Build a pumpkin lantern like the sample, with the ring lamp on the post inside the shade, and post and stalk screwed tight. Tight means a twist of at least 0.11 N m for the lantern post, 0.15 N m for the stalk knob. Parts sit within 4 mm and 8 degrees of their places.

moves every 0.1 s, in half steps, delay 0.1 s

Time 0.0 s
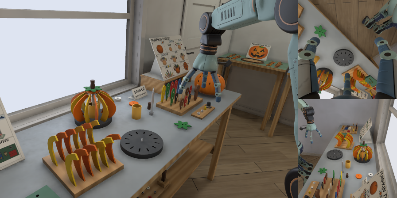C523 R554571445500600500462501407142t500418647i571541647m429541647e576492362

hold
B501499500
B502497499
B504493497
B506490496
B508487495
B509483494
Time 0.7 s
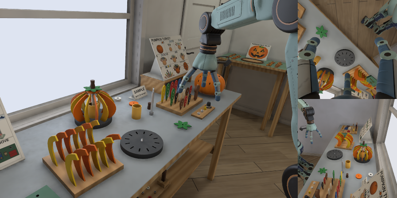C523 R554571448500600501462501408142t500418647i571541647m429541647e575492365

B511480493
B513478492
B514475490
B515472489
B517470489
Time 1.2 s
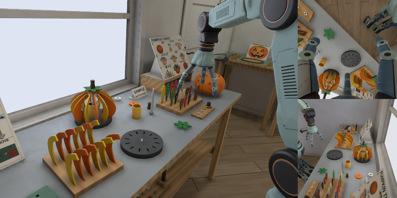C523 R556571461500600501459501409142t500418647i571541647m429541647e575492378

B519468488
B519466487
B520465487
B521464487
B521463486
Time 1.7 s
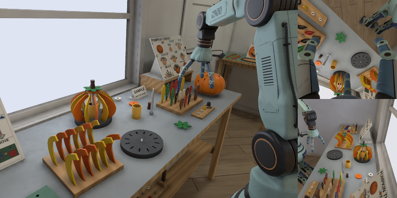C523 R559571483500600501455501411142t500418647i571541647m429541647e574492399

B522461485
B522460485
B522460485
B522461485
B522462486
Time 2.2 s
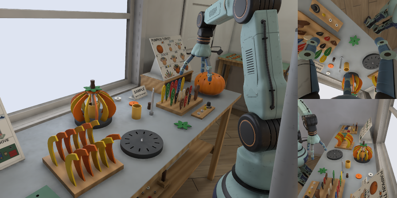C523 R565571509500600500450500413142t500418647i571541647m429541647e575492424

B522462486
B521463486
B520464486
B519466487
B518468488
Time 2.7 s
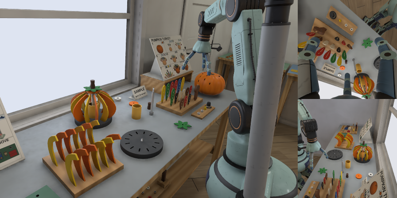C523 R572571534500600500445500416142t500418647i571541647m429541647e577492448

B518470489
B516472490
B515474491
B513477491
B511480492
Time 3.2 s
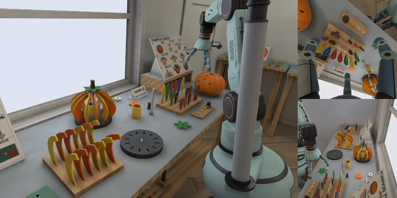C523 R578571553500600500442500419142t500418647i571541647m429541647e580492467

B509483494
B508486495
B506490496
B504493497
B503496498
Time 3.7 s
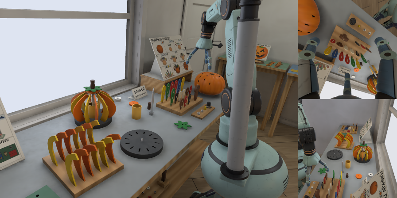C523 R582571563500600500440500420142t500418647i571541647m429541647e582492477

hold
hold
hold
hold
hold
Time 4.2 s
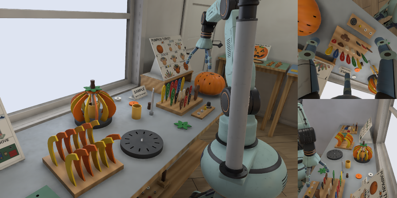C523 R582571564500600500440501420142t500418647i571541647m429541647e582492478

hold
hold
R484504490t500504500i496498500m504498500
R464510477t500512500i490494500m510494500
R440516462500502500500i490494500m510494500
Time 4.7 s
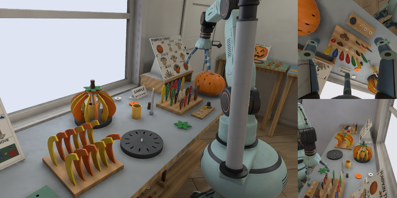C523 R580571562500600500440501420142t500420647i568540647m432540647e581491478

R422522451t500510499i491495499m509495499
R411526444t500507500i491495500m509495500
R407528441t500506500i490495500m510495500
R407526441t500505500i490494500m510494500
R405526441t500506500i490494500m510494500
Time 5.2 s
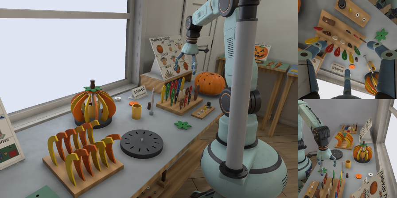C523 R557578548501600501439501421109t500435647i553531647m447531647e578489468

R405526441498502502500t500507500i490494500m510494500
R405524441t500508500i490494500m510494500
R405522441500502502500t500508500i490494500m510494500
R405522441500504502500t500509500i490494500m510494500
R405524445498506502500t500509500i489494500m511494500
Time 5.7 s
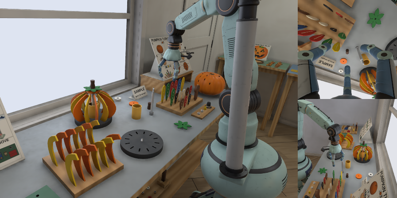C523 R531585532501600501438501422079t500446647i538522647m462522647e574488464

R410524448498506502500t500509500i489494500m511494500
R427522458498504502500t500512500i489494500m511494500
R447520469498504500500t500512500i494496500m506496500
R471518484t500512500i495497500m505497500
R487520494t500512500i496498500m504498500
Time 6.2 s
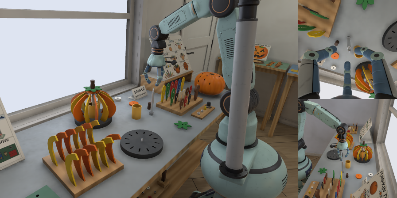C523 R511591520501600500434501425047t500463647i525514647m475514647e568490465

Rt500503499i495497498m505497498
R500504500t500513496i482489492m518489492
Rt500504499i495497498m505497498
Rt500514496i486492494m514492494
R500502500t500499502i509506504m491506504
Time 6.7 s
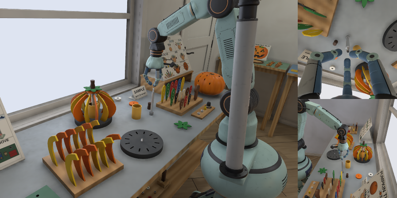C523 R511593520500600500434500425020t500476645i513507643m487507643e566491466

R502518498
R504538497
R502548498
R502554498
R500556500500502502500
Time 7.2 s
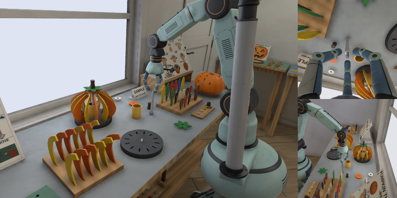C523 R511601520500600500434500425033t500475646i521512646m479512646e564492468

R500556500
R500544500
R500536500t500505500i496497500m504497500
R500520500
hold
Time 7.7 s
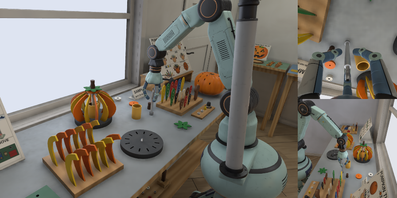C523 R511614520500600500434500425030t500478646i520512647m480512647e560495473

Rt500505500i496498500m504497500
Rt500505500i496498500m504498500
Ri496498500m504498500
Rt500505500i496497500m504498500
Rt500505500i496497500m504498500
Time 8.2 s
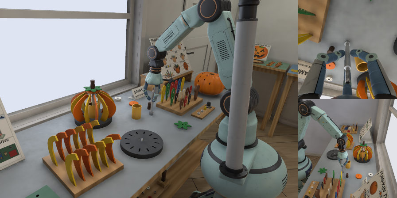C523 R511614520500600500434500425017t500485646i514508647m486508647e559496473

Rt500505500i496497500m504498500
Rt500499500i499500500m505497500
Rt500502499i496498498m503498498
Rt500507496i491495495m508495495
Rt500510496i489494494m509495494
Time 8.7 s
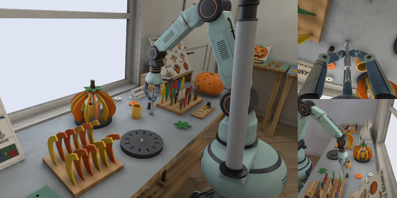C523 R511614520500600500434500425011t500487647i512507647m489506647e559496473

hold
R500498500t500508496
R500484500
R500470498500498500500
R499470490500492500500
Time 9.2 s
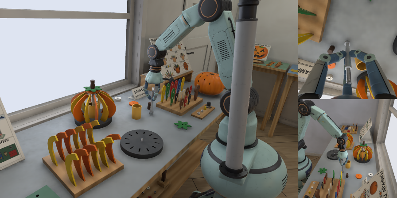C523 R511612520500600500434500425009t500489646i512507647m489506646e560495472

R497474476502480500500
R492482447502458500500t500508496i488492493m511494494
R488486419502436500500t500509495i487491492m512493492
R488488405502422500500t500510495m513493492
R487488399502416500500
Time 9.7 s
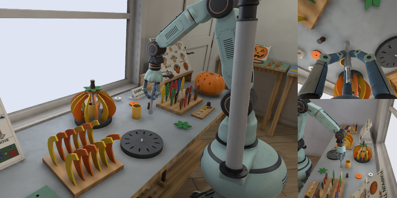C523 R509606506499600502467502406009t500488646i512506646m489506646e565491465

R487486399500416500500
R487486399500414500500i486492492
R487484397500414500500
R487484395498414498500
R485484399498414498500
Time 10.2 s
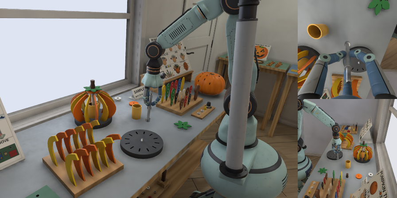C523 R506602478498600503546504411009t500489646i512506646m489506646e572487455

R483486399498414498500
R481488400497416496500
R481492408495422497500
R481500426496438499500
R486508447496456499500
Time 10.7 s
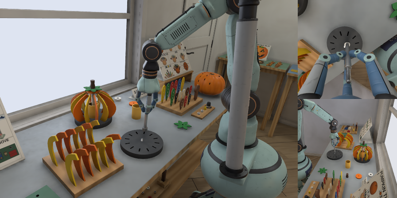C523 R501599451500600501595501468009t500489646i511506646m489506646e573487452

R492516473496478499500
R497520490498494500500
R500512498
R500504500
hold
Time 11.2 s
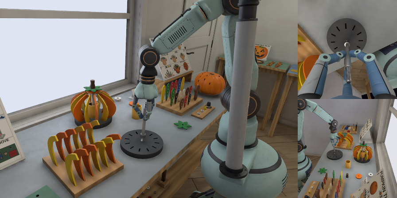C523 R500603446500600500598500482009t500489646i512506646m489506646e569488451

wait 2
R498502498502500500500
R493506497506500499500
R493508497
R496510499
R500510500
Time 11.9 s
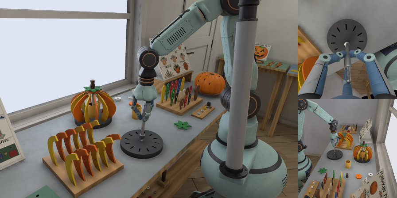C523 R499604446500600503598500482009t500489646i512506646m489506646e567488451

R500510500
R500510500
R500510500
hold
hold
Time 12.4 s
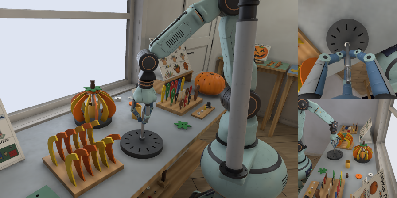C523 R499607446500600503598500482009t500489646i511506646m489506646e565489451

hold
R500502502500544500500i486491491m512493493
R500502502500590502500
R500502502500608502500
R500502502498606502500
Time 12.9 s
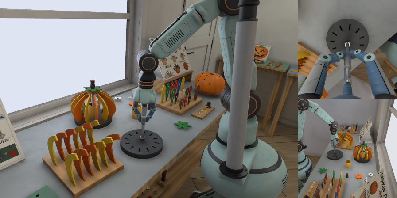C523 R499607446500600502581501442009t500489646i512506646m490506646e565489451

R500502502498606502500
R500502502498608500500
R500502502498610500500
R500502502500610500500
R500502500500608500500
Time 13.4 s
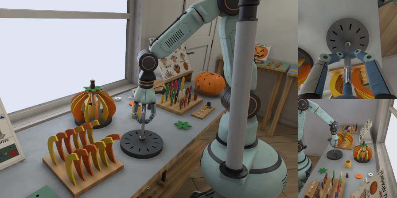C523 R499607446500600500493500400009t500489646i512506646m490507646e565489451

R500502500500608500500i486492492m511492493
R500502502500606500500
R500502500500606500500
R500502500500610500500
R500502500500608500500
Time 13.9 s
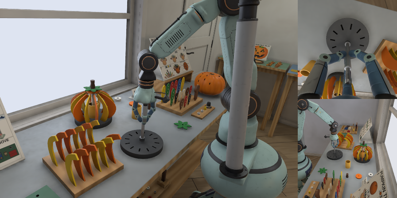C523 R499607446500600500412500453009t500489646i512506646m490506646e565489451

R500502500500608500500
R500502500500608500500
R500502500500608500500
R500502500500608500500
R498502500500608500500
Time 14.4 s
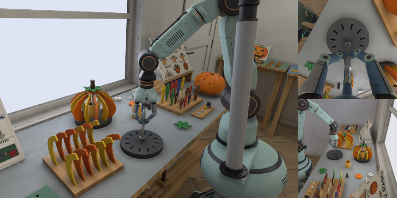C523 R499607446500600500414500551009t500489646i512506646m490506646e565489451

R498502500500610500500
R498502500500608500500
R498502498500608500500
R498502500502606500500t501511495i485494492m510492494
R498502500502608500500
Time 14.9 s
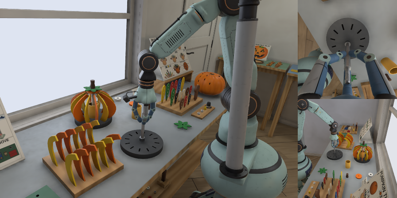C523 R499607446500600500498500600009t500488646i512506646m489506646e565489451

R498502500500608500500
R498502500500608500500
R498502500500608500500
R498502500500600500500t501508496i490494494m509494495
R498502500500564500500t500502499i496498499m503498499
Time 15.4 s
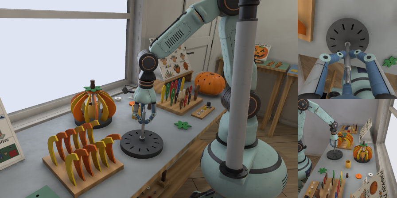C523 R499608446500600500584500555009t500489646i511507646m489506646e565489451

Rt500499500i501500500m499500500
R500502500500504500500t500496500i503501500m497501500
Rt500495500i504502500m496502500
Rt500492500i506504500m494504500
Ri505503500
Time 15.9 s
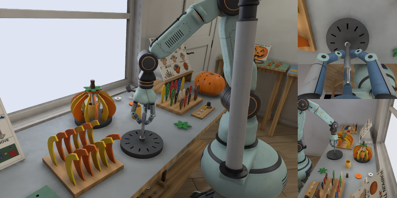C523 R499608446500600500593500538016t500484646i514508646m486508646e565489451

Ri503502500m497502500
R500500500500492500500t500499500
R500500500500454500500
R500500500500412500500
R500500500500394500500
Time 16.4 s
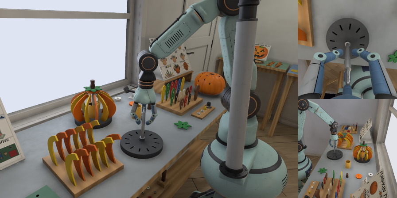C523 R499608446500600500581500559026t500479647i518510647m482510647e565489451

R500500500500390500500
R500500502500390500500
R500500502498392500500
R500500500498392500500
R500500500500390500500
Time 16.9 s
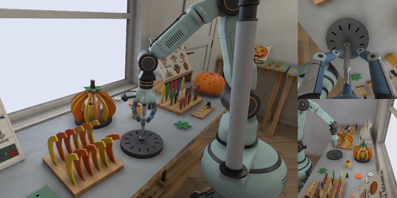C523 R499608446500600500491500600026t500479647i518510647m482510647e565489451

R500500500500390500500
R500500500500390500500
R500500500498392500500
R500500500498388500500
R500500500500392500500
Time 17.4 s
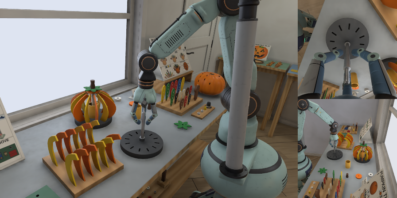C523 R499608446500600500410500543026t500479647i518510647m482510647e565489451

R500500500500390500500
R500500500500390500500
R500500500500392500500
R500500500500390500500
R500500500500390500500
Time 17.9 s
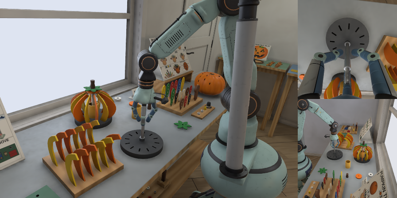C523 R499608446500600500417500445026t500479647i518510647m482510647e565489451

R500500500498390500500
R500500500498390500500
R500500500500390502500
R500500500500390502500
R500500500500392500500
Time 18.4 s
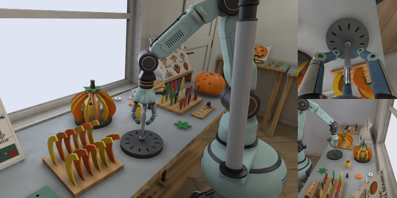C523 R499608446500600500506500400026t500479647i518510647m482510647e565489451

R500500500500392500500
R500500500500390500500
R500500500500392500500
R500500500500390500500
R500500500500398500500
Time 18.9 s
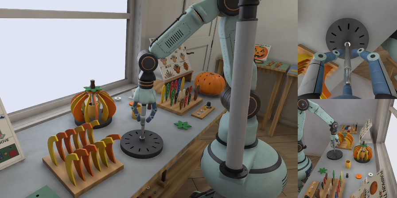C523 R499608446500600500589500454026t500479647i518510647m482510647e565489451

R500500500500436500500
hold
R500500500500496502500
hold
hold
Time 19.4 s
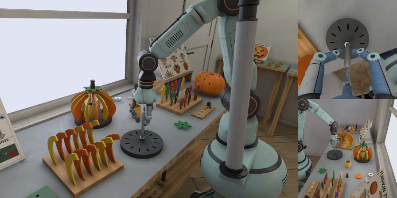C523 R499608446500600500600500491026t500479647i518510647m482510647e565489451

Rt500505500i496498500m504498500
hold
Rt500505500i496498500m504498500
Rt500505500i496497500m505497500
Rt500505500i496497500
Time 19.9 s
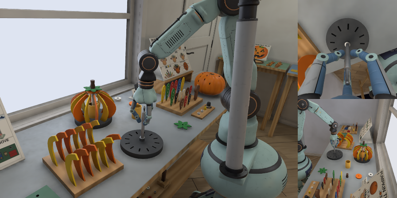C523 R499608446500600500600500491017t500484647i514508647m485508647e565489451

Rt500505500i496497500m505497500
Rt500501500i495497500m501500500
Rt500503498i496498497m505497497
Rt500507496i491495494m510494494
Rt500510495i488494492m513492492
R500500500500508500500t500508496i491495494m510494494
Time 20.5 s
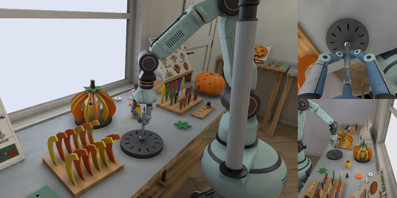C523 R499608446500600500600500491010t500488646i511506646m488507647e565489451

R500500500500546498500i491495495
R500500500500588498500
R500500500500606500500i490496495
R500498500500608500500t500509496i488495494m510492494
R500498500500610500500t500510495i486495493m511490493
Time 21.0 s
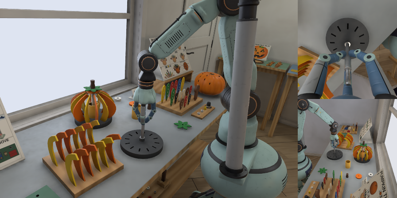C523 R499608446500600500574500433009t500488646i512505646m489508646e565489451

R500500500500610500500i485495492m512490492
R500500500500608500500
R500500500500610500500
R500500500500610498500
R500500500500608498500
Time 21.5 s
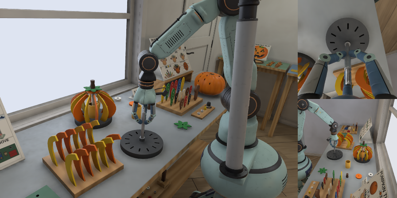C523 R499608446500600500480500402009t500489646i512505646m490507646e565489451

R498500498500610500500
R498498498500610500500
R498498500500610500500m511490493
R498500500500610500500
R498500500500610500500
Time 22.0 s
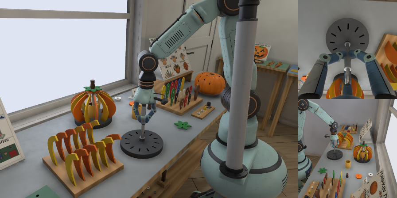C523 R499608446500600500405500467009t500488646i512505646m490507646e565489451

R498498500500610498500
R498500500500612498500
R498500500500610500500
R498498500502610500500i485497493m511490493
R498500500502610500500
